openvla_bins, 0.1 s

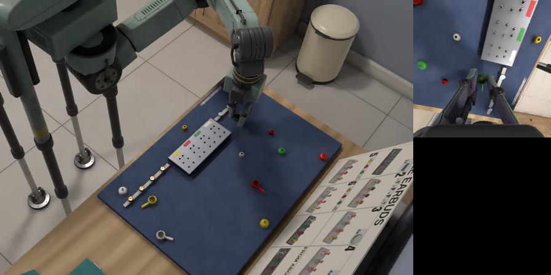R 79 -59 1203, -8 56 82, -90 -40 19, 18. Base. Camera 1006, 8 -57 -82

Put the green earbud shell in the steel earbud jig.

127 127 125 129 121 118 31 128 128 128
